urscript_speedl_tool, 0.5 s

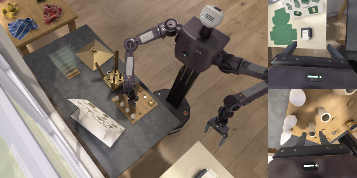R 119 1652 759, 25 97 -6, 24 -1 97, 46. L 590 1328 390, -10 88 -46, -52 35 78, 110. Base. Camera 1725, 6 88 48, 100 -7 0

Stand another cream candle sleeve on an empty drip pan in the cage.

speedl(in_tool([0.009, 0.000, 0.035, 0.01, 0.01, 0.01]), a=5) # right
rq_move(240) # right
speedl(in_tool([0.000, 0.000, 0.000, 0.00, 0.00, 0.00]), a=5) # left
rq_move(0) # left
set_base([0.000, 0.000, 0.000])
